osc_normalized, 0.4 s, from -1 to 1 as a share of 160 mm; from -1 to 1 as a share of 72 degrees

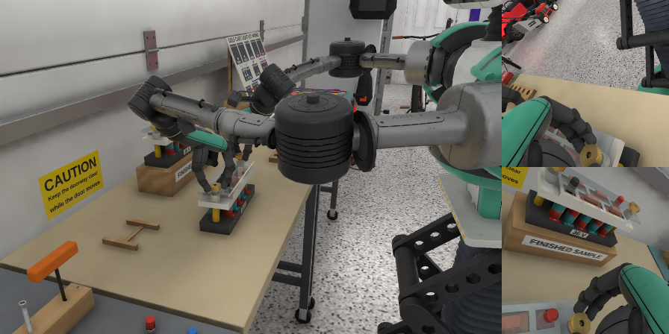R 539 -89 962, 3 -2 -100, 81 -58 3, 18, tips 14 29 124, 24 62 125, 6 62 125, -10 43 56, -22 41 51. L 540 96 961, -2 -3 -100, 65 76 -4, 18, tips 16 -31 124, 24 -64 125, 6 -64 124, -10 -42 56, -22 -42 51. Base. Camera 278 766 1298, 24 -89 -38, -96 -27 0

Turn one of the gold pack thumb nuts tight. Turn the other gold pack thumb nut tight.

[0.000, 0.001, 0.015, 0.000, 0.000, 0.000, 0.93, -0.008, -0.039, 0.010, 0.002, 0.017, 0.006, 0.004, 0.020, 0.005, 0.000, 0.000, 0.000, 0.000, 0.000, 0.000, -0.001, 0.004, 0.014, 0.000, 0.000, 0.000, 0.93, -0.008, 0.029, 0.012, 0.000, -0.015, 0.005, 0.005, -0.007, 0.004, 0.000, 0.000, 0.000, 0.000, 0.000, 0.000, 0.000, 0.000, 0.000]
